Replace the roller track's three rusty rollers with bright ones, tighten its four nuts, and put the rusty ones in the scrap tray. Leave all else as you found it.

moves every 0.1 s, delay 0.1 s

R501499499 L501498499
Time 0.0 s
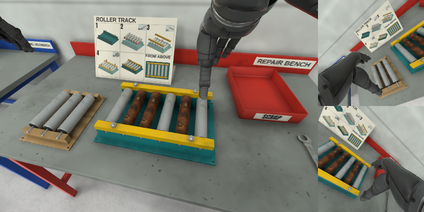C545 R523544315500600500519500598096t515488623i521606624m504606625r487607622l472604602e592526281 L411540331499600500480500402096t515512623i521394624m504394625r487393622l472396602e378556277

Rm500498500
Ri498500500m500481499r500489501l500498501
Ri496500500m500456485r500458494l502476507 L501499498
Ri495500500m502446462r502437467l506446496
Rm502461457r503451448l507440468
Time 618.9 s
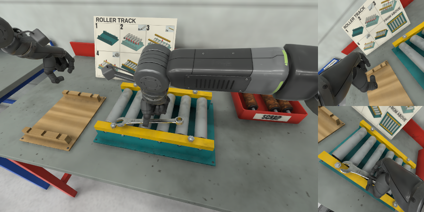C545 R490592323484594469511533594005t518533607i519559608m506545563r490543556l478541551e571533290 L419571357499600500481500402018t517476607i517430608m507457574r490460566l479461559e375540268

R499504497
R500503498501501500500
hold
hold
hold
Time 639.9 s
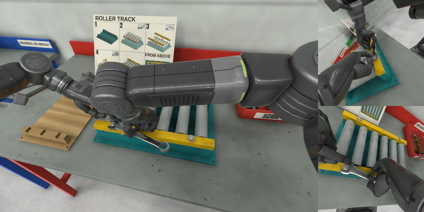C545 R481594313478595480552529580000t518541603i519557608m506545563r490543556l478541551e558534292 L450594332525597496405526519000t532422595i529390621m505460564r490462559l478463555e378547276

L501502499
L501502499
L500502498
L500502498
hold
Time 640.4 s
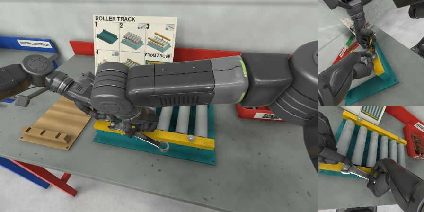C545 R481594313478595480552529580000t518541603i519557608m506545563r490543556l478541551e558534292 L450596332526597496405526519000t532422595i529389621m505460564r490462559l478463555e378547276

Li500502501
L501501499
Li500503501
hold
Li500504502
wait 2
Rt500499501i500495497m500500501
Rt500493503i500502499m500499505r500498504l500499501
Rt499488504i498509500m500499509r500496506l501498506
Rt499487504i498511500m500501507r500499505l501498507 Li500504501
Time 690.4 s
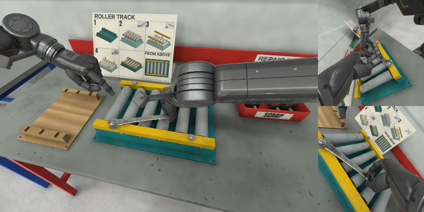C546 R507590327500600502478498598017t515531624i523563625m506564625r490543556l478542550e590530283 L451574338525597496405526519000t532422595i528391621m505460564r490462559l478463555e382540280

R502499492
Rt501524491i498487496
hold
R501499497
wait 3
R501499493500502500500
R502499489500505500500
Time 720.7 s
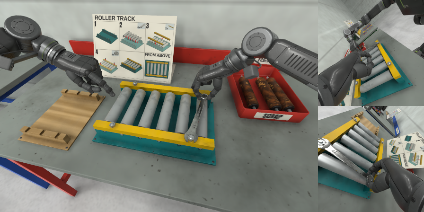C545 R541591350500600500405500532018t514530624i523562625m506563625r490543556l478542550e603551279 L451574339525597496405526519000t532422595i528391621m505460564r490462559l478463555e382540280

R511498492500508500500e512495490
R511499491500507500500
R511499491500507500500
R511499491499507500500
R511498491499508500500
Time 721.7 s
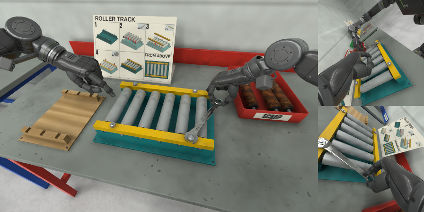C545 R552592343500600500418500558017t515530624i524562625m506563625r490543556l478542550e616549268 L451575339525597496405526519000t532422595i528391621m505460564r490462559l478463555e382540281

R509499489500507500500
R509499488500507500500
R509498488500508500500
R509498488499508500500e508494489
R508499488499507500500
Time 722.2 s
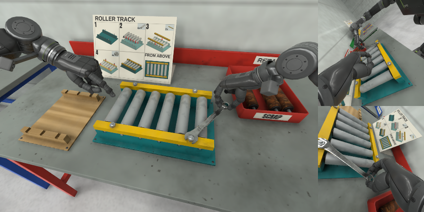C545 R556592339500600501427500569017t515531624i524562625m506564625r490543556l478542550e621548262 L451575339525597496405526519000t532422595i528391621m505460564r490462559l478463555e382540281

R508499488500507500500
R508499487500508500500
R507499486499508500500
R507499486499507500500
R507499486499507500500
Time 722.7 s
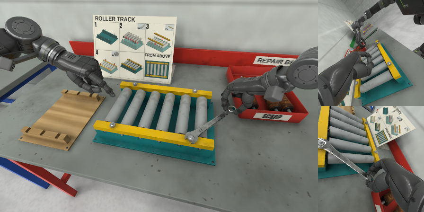C545 R560592334500600500438500578017t515531624i524562625m506564625r490543556l478542550e625546256 L451575339525597496405526519000t532422595i528391621m505460564r490462559l478463555e382540281

R507499486499508500500
R506499486499508500500
R506499486500507499500
R506500486500507499500
R505500485499508500500
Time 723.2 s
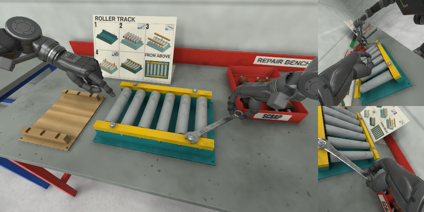C545 R563592328500600501449499586017t515532624i524563626m506564625r490543556l478542550e629546250 L451575339525597496405526519000t532422595i528391621m505460564r490462559l478463555e382540281

R505500485499508500500t504526489i497486495m500483492
R505499485499508500500
R504499485499507500500e504496491
R504500486499507500500
R502500490
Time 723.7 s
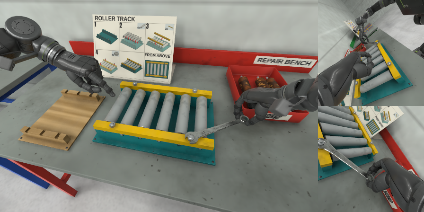C545 R565591323499600500460500592017t515532624i524563626m507565625r490543556l478542550e631545245 L451575339525597496405526519000t532422595i528391621m505460564r490462559l478463555e382540281

hold
hold
R500500496
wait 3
R501499492499503500500
R502499488499505500500t504525490i498485495
R502500487500506500500
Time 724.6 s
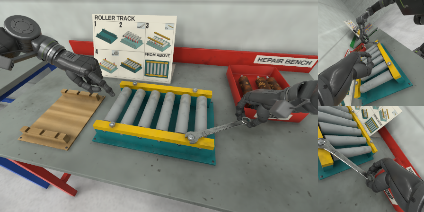C545 R566591321500600500465500594017t515532624i524563626m507565625r490543556l478542550e632544243 L451574339525597496405526519000t532422595i528391621m505460564r490462559l478463555e381540280

R502500487499506500500
R502500487499506500500
R502500487499506500500
R502500487499506499500
R502500487499506500500
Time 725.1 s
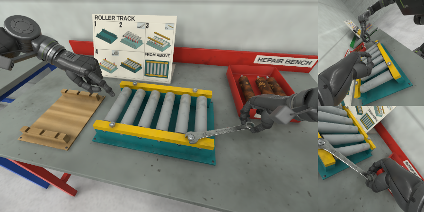C545 R567591317499600500474499597017t516532624i524563626m507565625r490543556l478542550e633544239 L451574339525597496405526519000t532422595i528391621m505460564r490462559l478463555e381540281

R501500486499506500500
R501499486499506500500
R501499486499506500500
R500500487499506500500
R500500487499506500500
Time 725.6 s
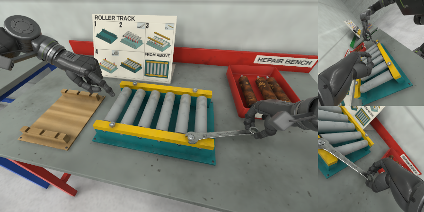C545 R568591311499600500486500599017t516532624i524563626m507565625r490543556l478542550e634544237 L451574339525597496405526519000t532422595i528391621m505460564r490462559l478463555e381540281

R500500486499506500500
R500500486499506500500
R500500486499506500500
R499500486499506500500
R499499485499506500500
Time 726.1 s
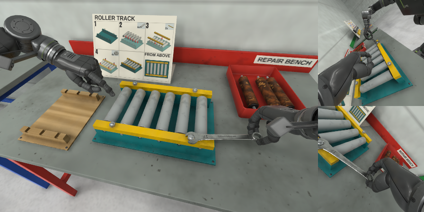C545 R568591307499600500497499600017t516532624i524564626m507565625r490543556l478542550e635544235 L451574339525597496405526519000t532422595i528391621m505460564r490462559l478463555e381540281

R499499486499506500500
R499500486499506500500e499495500
R498500486499506499500t504524491m498481491
R498500485499506499500
R497500486499506500500
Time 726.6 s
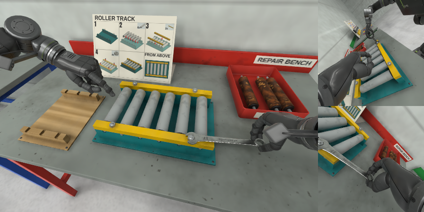C545 R568591302499600501507499600017t516533624i524564626m507566626r490543556l478542550e635543235 L451574339525597496405526519000t532422595i528391621m505460564r490462559l478463555e381540281

R498500487499505500500
R498500490499503500500
hold
hold
hold
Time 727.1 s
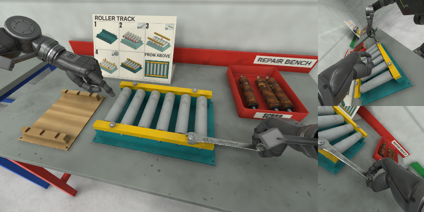C545 R567592298500600501515499599017t516533624i524564626m506566625r490543556l478542550e634543236 L451575339525597496405525519000t532422595i528391621m505460564r490462559l478463555e381540281

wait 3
R498499491499503500500
R498499488499505500500
R498500490
hold
hold
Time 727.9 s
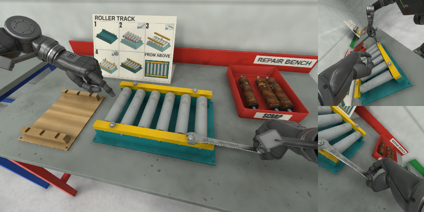C545 R566591297500600501519499598017t516533624i524564626m506566626r490543556l478542550e634542237 L451575339525597496405525519000t532422595i528391621m505460564r490462559l478463555e381540281

R499501495 L500497498
Re500498500 L500494498e501507502
Re499495500 L500490498e501510502
R499501495e498492499 L500488498e502506502
Re498490499 L500484498501500500500e503501502
Re498489499 L500482498e504498502
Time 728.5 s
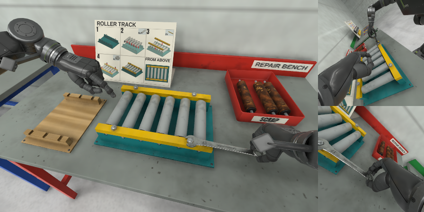C544 R567596299500600501519499598017t516533624i524564626m506566626r490543556l478542550e634545239 L451575341525597496405526519000t532422595i528391621m505460564r490462559l478463555e382548284

Re498489499 L500481498e505498503
R499501495e497488499 L501478498e506496503
Re497488499 L501478498e507495503
Re497487499 L500479499e508493503
R499501495t503522491i497483494e497485500 L500479499e508491503
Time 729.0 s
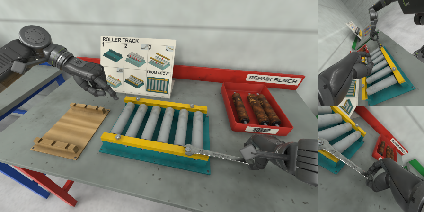C541 R568607305500600501519499598017t516533624i524564626m506566626r490543556l478542550e634550244 L452576347525597496405526519000t532422595i528391621m505460564r490462559l478463555e385557290

Re497487500 L500481499e508493503
Re497488500 L501482498e508494503
Re497488500 L501484498e508495503
R499500495e498491501 L500487499e508498503
Re498494501 L500491499e509503504
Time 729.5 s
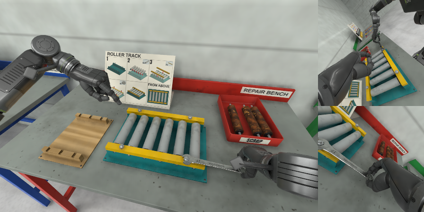C539 R569618310500600501519499598017t515533624i524564626m506566625r490543556l478542550e634554248 L453579352525597496405526519000t532422595i528391621m505460564r490462559l478463555e390564296

L500494499499500500500e509507505
hold
Le504506503
hold
L501498498
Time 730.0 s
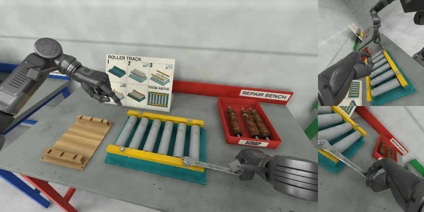C539 R569621311500600501519499598017t515533624i524564626m506566625r490543556l478542550e633555249 L454580354525597495405526519000t532422595i528391621m505460564r490462559l478463555e393570299

hold
R499500494499501501500
R498500491499503501500
R497500488499505500500
R496500486499506500500
R496501486499506500500
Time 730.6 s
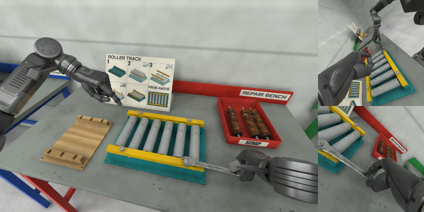C539 R569621310499600501523499597017t515533624i524564626m506566626r490543556l478542550e633556250 L454580354525597495405526519000t532422595i528391621m505460564r490462559l478463555e393570299

R495501485498505500500
R495501485498505500500
R494500485499506500500
R494500486499505500500
R496500489
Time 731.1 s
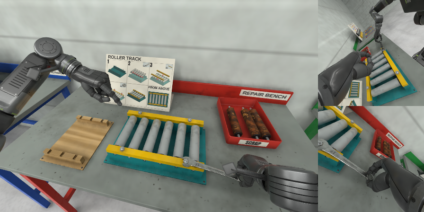C539 R567622306500600501532499595017t515533624i524564626m506567626r490543556l478542550e632557252 L454580354525597495405526519000t532422595i528391621m505460564r490462559l478463555e393570299

R497500492498501501500
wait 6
Rt504521492m499479490
hold
hold
hold
hold
R498500494499500500500
hold
hold
hold
R499500496499498500500
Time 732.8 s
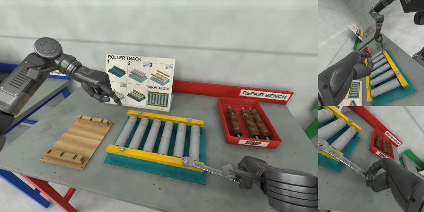C539 R567621304500600501536499593017t515533624i524564626m506566625r490543556l478542550e631557253 L454580354525597495405526519000t532422595i528391621m505460564r490462559l478463555e393570299

R500500498499497500500
R501500500499496500500
R501500501499496501500
R502500503499496501500
R502500504500497500500t503523491m500482491
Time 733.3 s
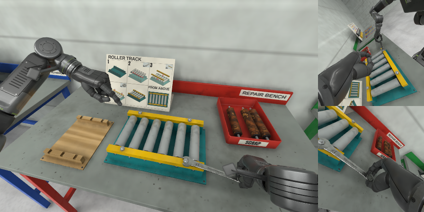C539 R567622306499600500531500595017t516532624i524563626m506565625r490543556l478542550e632557252 L454580354525597495405526519000t532422595i528391621m505460564r490462559l478463555e393570299

R502499502500498500500
Rt503526490i498486495m499484492
hold
hold
hold
hold
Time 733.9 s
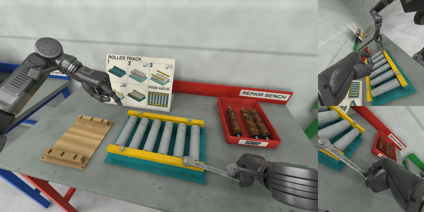C538 R568622307499600500528501596017t516530624i524562625m505563624r490543556l478542550e633557251 L454580354525597495405526519000t532422595i528391621m505460564r490462559l478463555e394570300

R503499499m500485493e500496499
R505499498
R507499498
R508500498
R509500498t501526490
R509499498
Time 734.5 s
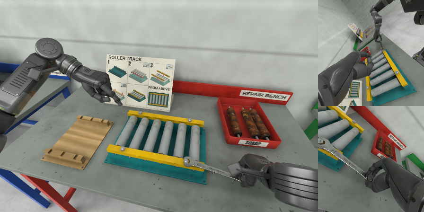C538 R569622307499600500528501596017t517530624i524562625m504563624r490543556l478542550e634556249 L454580354525597495405526519000t532422595i528391621m505460564r490462559l478463555e394570300

R508499498
R506499498
R506499498
R506499498
R504499499
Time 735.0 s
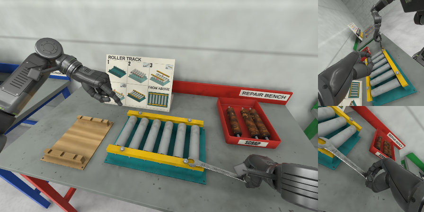C538 R573622307499600500528501596017t516530624i524562625m504563624r490543556l478542550e635556245 L454580354525597495405526519000t532422595i528391621m505460564r490462559l478463555e394570300

R502499499
hold
hold
Rt501526490m501486494
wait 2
R499499500
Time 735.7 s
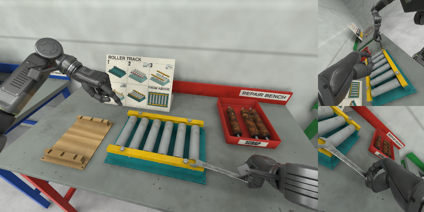C538 R574622306499600500528501596017t516530624i524562625m506563624r490543556l478542550e636556244 L454580354525597495405526519000t532422595i528391621m505460564r490462559l478463555e394570300

hold
hold
hold
R501499499
B500501500
R502499498 B500502500
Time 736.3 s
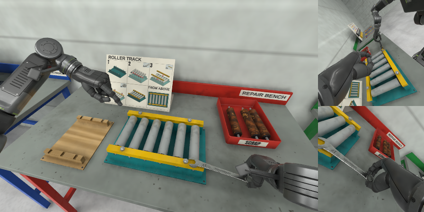C538 R574622307499600500528501596017t516530624i524562625m506563625r490543556l478542550e636556245 L454580354525597495405526519000t532422595i528391621m505460564r490462559l478463555e394570300

R503498498 B500503500
R504498498t500526490 B500504500
R504499498 B500505500
R505499498 B500505500
R506499498 B500506500
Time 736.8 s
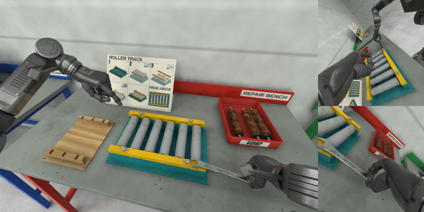C538 R576622306499600500528501596017t515530624i524562625m506563625r490543556l478542550e636556242 L454580354525597495405526519000t532422595i528391621m505460564r490462559l478463555e394570300

R508499498 B500507500
R509499498 B500509500
R509499497 B500509500
R509498497 B500510500
R510498497 B500511500
